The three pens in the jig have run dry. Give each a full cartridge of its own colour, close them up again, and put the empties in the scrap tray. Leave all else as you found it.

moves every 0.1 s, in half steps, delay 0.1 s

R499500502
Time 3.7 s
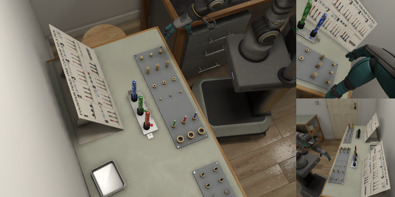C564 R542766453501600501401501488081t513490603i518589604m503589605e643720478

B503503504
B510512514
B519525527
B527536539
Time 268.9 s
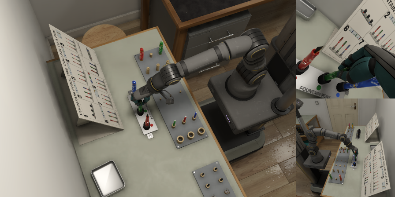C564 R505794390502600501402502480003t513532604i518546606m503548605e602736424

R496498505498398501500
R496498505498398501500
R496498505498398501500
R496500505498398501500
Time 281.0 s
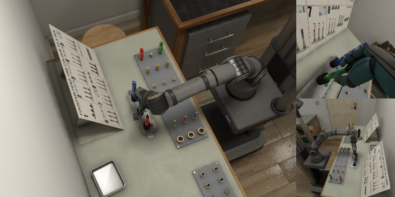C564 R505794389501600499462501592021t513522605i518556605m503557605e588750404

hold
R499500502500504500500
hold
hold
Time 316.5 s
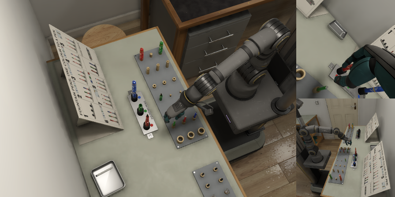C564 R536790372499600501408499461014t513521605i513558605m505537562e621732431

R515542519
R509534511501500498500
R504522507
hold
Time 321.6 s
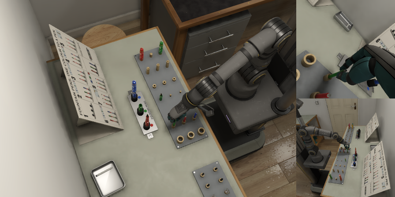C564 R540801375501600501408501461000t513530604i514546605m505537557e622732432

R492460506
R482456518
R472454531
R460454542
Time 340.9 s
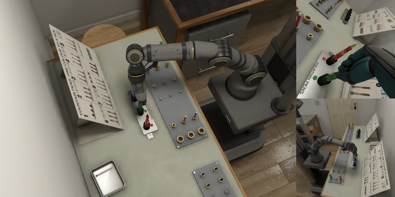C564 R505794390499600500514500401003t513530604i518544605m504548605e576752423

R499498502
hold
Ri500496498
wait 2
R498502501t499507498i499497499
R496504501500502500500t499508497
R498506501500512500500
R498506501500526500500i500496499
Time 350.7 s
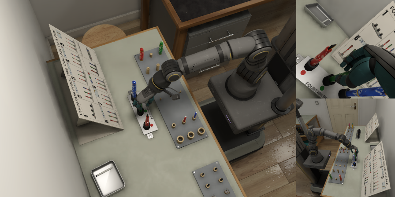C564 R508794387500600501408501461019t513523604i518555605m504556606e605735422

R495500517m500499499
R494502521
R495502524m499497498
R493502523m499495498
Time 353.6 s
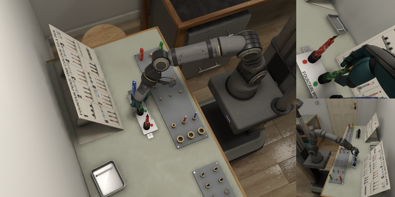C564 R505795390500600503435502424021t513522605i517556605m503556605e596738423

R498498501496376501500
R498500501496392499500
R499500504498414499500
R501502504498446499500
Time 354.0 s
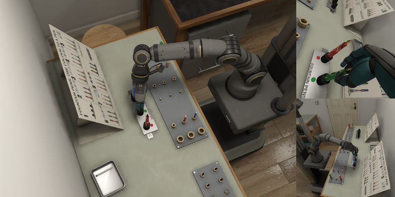C564 R505794390499600501495501400021t513522605i517556605m503556605e581748423

hold
R501500502
hold
hold
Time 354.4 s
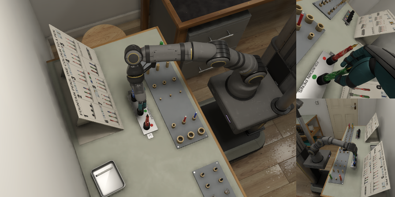C564 R505794390499600500519501402021t513522605i517556605m503556605e574754423

hold
Rt500506500i500496500m500495500
hold
Rt500506500m500495500
Rt500505500i500496500m500495500
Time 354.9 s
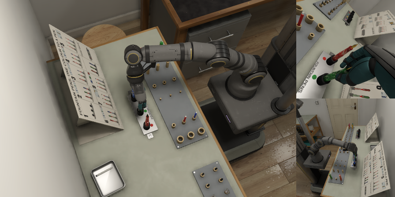C564 R505794390499600500519501402013t513527605i517553605m503552605e574754423

Rt500501500i500496500m500495500
Rt500500499i500496500m500495500
Ri500496500m500495500
Ri500496500m500500499
Ri500495500m500501499
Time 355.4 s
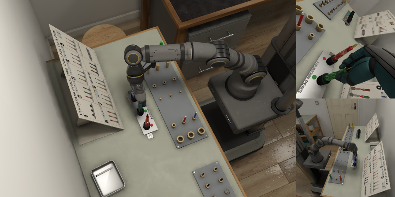C564 R505794390499600500519501402008t513527605i517548605m503546606e574754423

Rt500504499i500499499m500498499
Rt501509498i500497498m500495499
Ri500497498
Rt501509498i500495499
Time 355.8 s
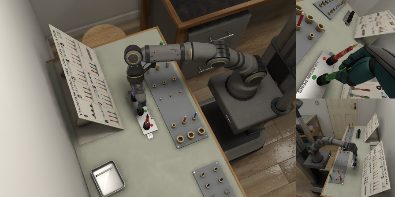C564 R505794390499600500519501402006t513527604i517547605m503546605e574754423

Ri500495498
Rt500509497i499494498m501495498
hold
R500500500500508500500
R500498500500524500500
R500498500500550500500
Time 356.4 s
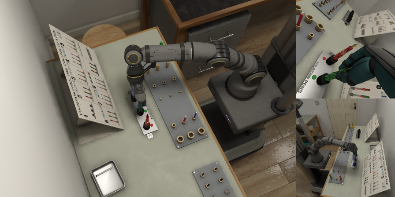C564 R505794390499600500517501401005t513528604i517546605m504545606e574754423

R500498500500576500500
R502498501500594500500
R501500502500604500500
R501500502500610500500
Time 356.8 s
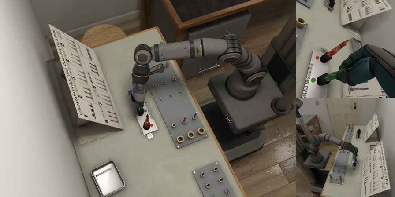C564 R505794390499600501478501403005t512528604i517546605m504545606e583745423

R499500502500612500500t501512497
R500498500500612500500t502513496i500493497m500494497
R500498500500610500500t502513496m500493496
R500498500500610500500m500492496
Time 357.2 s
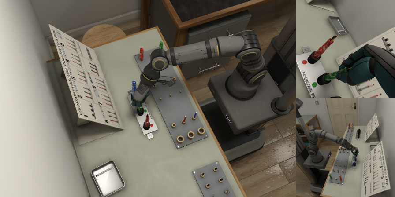C564 R505794390501600501426502433005t512529604i518546605m503546606e597738422

R500498500499610502500e543494467
R500498500501612502500
R501498498501612502500
R499498498502612501500
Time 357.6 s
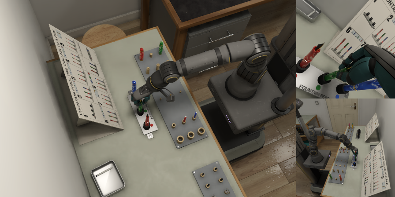C564 R505794390502600500401502486004t513530604i518547605m502546606e604736418

R499498498502612501500
R498498499504614501500
R500498500504614501500
R501498498504614501500
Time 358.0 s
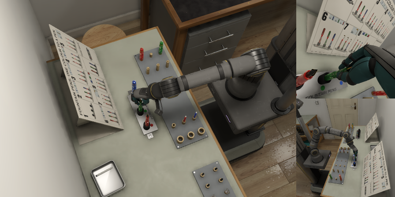C564 R505794389502600499411503545004t513530604i518547605m502546606e604740407

R501496498504612501500
R501498498502604501500
R501498498502586501500
R502500499502562501500
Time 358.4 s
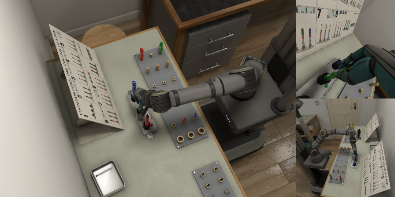C564 R505794389501600499451501587004t513530604i518547605m502546606e595752395

R503500497502536499500
hold
hold
Rt501510497i499491497m501492496
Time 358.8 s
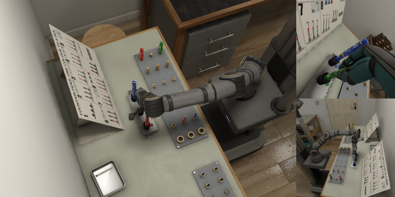C564 R505794389501600500470500596003t513530604i518547605m502546606e588759393

hold
hold
R500500500500500500500
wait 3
R500500500500500500500
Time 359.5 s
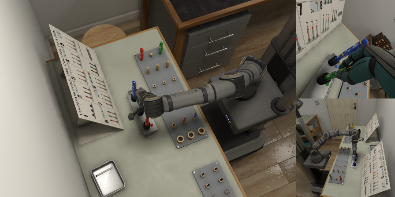C564 R505794389501600500471500596003t513530604i518547605m502544605e587759393

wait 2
Rt500510496i499490496m502492496
Rt500507497i499493497m501495497
Rt500502499i500498499m500498499
R501498498499498498500t500499500i500501500m499501500
Ri500501500m500502500
Rt500498500i500502500m500502500
R500500500500500500500t500497500i500502499m500502499
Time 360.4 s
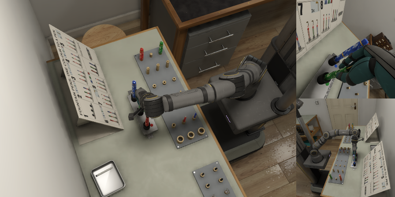C564 R505794389501600500471501596007t513529604i518550606m502547606e587759393

R500500500t500494500i500506499m500507499
Ri499507499m500511499
Ri499506500m501508500
Ri500502501m501503501
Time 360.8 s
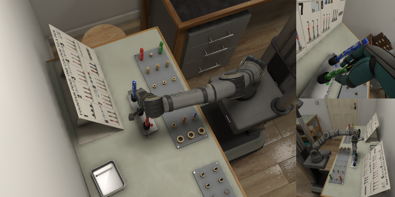C564 R505794389501600500471501596020t513523604i518556605m502556605e587759393

hold
Ri500499500m501499500
R499498502500496500500i500499500
R499498502500480500500
R499498502500458500500
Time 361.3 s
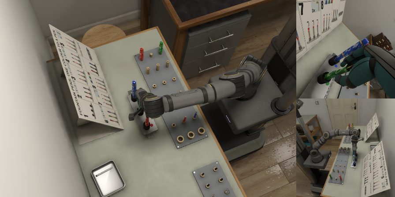C564 R505794389501600500470501595021t513523604i518557605m503556605e587759393

R501498502500426500500
R501498502500402500500
R503500503500386500500
R504502501500378500500
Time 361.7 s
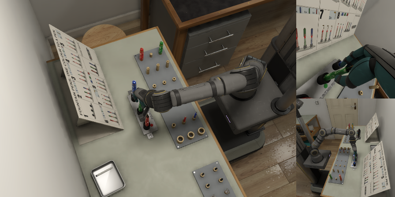C564 R505794389502600500436501577021t513523604i518556605m504556605e596751395

R504502501500376500500
R502500501498376499500
R502500501498376499500
R499498502498376501500
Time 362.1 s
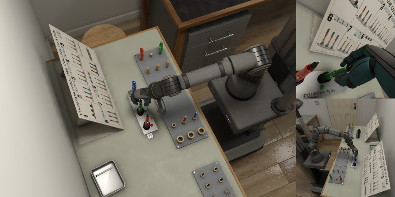C564 R506795390503600501402502520021t513523604i518556605m504556605e604739409

R499496502497376503500
R498494501497378503500
R498494501497378503500
R496496501498376501500
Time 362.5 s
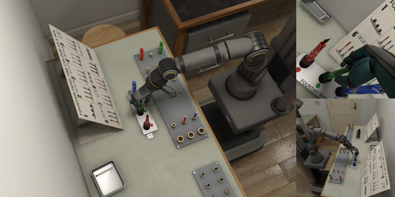C564 R506795390502600503411503455021t513523604i518556605m504556605e603736420

R496496501496374501500
R496496501496374499500
R497496503494374498500
R497498503494378498500
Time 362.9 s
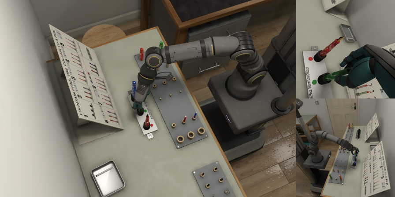C564 R505794390499600503458503409021t513523604i518556605m504556605e593740423

R498500506494396498500
R498500506497418497500
R499500504499448498500
hold
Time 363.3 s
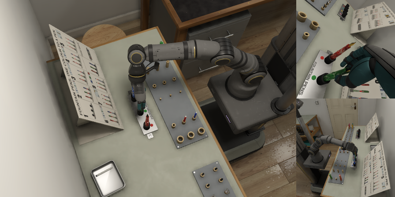C564 R505794390499600501512501401021t513523604i518556605m504556605e578751424

hold
hold
hold
R499500502t500499500i500499500
Rt500504500i500494500m500495500
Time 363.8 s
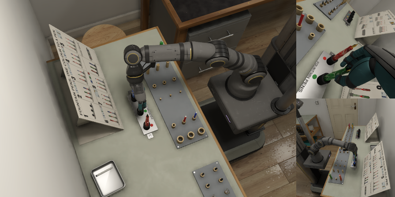C564 R505794390499600501519501402021t513523604i518556605m504556605e574755424

hold
Ri500494500m500495500
Rt500503501i500494500m500495500
Rt500503501i500494500m500495500
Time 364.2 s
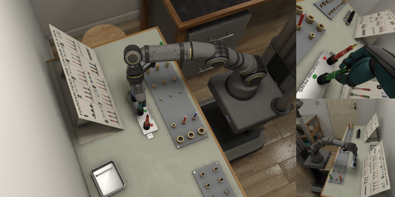C564 R505794390499600501519501402012t513526604i518550606m504551605e574755424

Rt500504500i500496500m500495500
Rt499506500i500499499m500495500
Rt500503499i500496499m500499500
Rt500508497i499492497m500499498
Rt501511496i499490497m500497498
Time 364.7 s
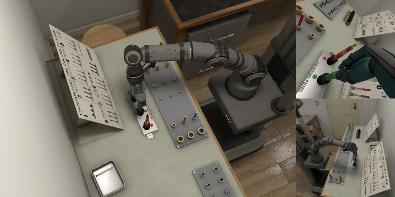C564 R505794390499600501519501402006t513528605i518548606m503547606e574754424

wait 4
Rt501511496m500497498
Ri499491496
hold
hold
R500498500500510500500t501513496i499490496m501496498
R500498500500528500500
R500498500500552500500e552450493
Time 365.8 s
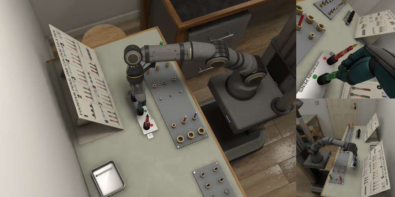C564 R505794390499600501518501402004t513530604i519546606m503546605e574754424

R500498500500578500500
R500498500500596500500
R500498500499606502500
R500498500499610502500t501514495
